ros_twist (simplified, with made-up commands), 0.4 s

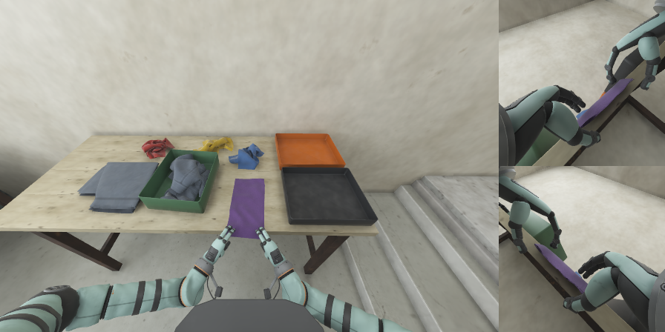R 374 -42 791, 74 38 -56, 50 25 83, 48, tips 13 9 105, 18 70 105, 3 70 105. L 378 73 796, 72 -41 -56, -49 28 -83, 49, tips 13 -9 104, 18 -70 105, 3 -70 105. Base. Head 0 40. Camera 115 0 1429, 72 0 -70, 0 -100 0

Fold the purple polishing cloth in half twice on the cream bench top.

right_twist: {linear: {x: 0.012, y: 0.004, z: 0.000}, angular: {x: 0.00, y: 0.00, z: 0.00}}
right_gripper: {position: 0.049}
right_thumb: {thumb_x: 0.000, thumb_y: 0.000, thumb_z: 0.000}
right_index: {index_x: 0.000, index_y: 0.000, index_z: 0.000}
right_middle: {middle_x: 0.000, middle_y: 0.000, middle_z: 0.000}
left_twist: {linear: {x: 0.010, y: -0.006, z: 0.001}, angular: {x: 0.00, y: 0.00, z: 0.00}}
left_gripper: {position: 0.049}
left_thumb: {thumb_x: 0.000, thumb_y: 0.000, thumb_z: 0.000}
left_index: {index_x: 0.000, index_y: 0.000, index_z: 0.000}
left_middle: {middle_x: 0.000, middle_y: 0.000, middle_z: 0.000}
cmd_vel: {linear: {x: 0.000, y: 0.000}, angular: {z: 0.000}}
head: {pan: 0.00, tilt: 0.00}
